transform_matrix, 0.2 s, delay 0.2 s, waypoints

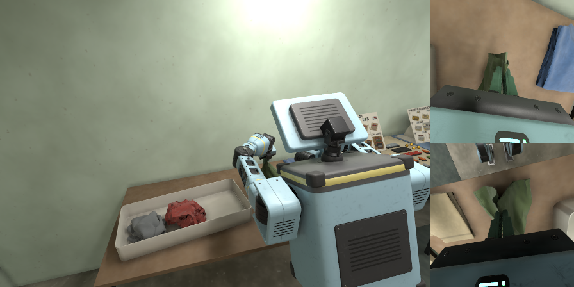R 290 -31 202, 0 1 -100, -3 100 1, 4. L 668 -1 201, 36 -11 -93, 1 -99 12, 6. Base. Camera -498 501 906, 91 -13 -40, -18 -98 -9
right matrix: -1.000 -0.028 0.000 0.290 -0.028 1.000 0.006 -0.031 0.000 0.006 -1.000 0.202; gripper: 0.004
left matrix: 0.933 0.008 0.361 0.668 0.052 -0.993 -0.110 -0.001 0.357 0.121 -0.926 0.201; gripper: 0.006
base: 0.000 0.000 0.000

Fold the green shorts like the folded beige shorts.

right matrix: -1.000 -0.005 0.000 0.291 -0.005 1.000 -0.003 -0.067 0.000 -0.003 -1.000 0.256; gripper: 0.006
left matrix: 0.921 0.027 0.389 0.667 0.101 -0.980 -0.170 -0.023 0.377 0.196 -0.905 0.255; gripper: 0.004
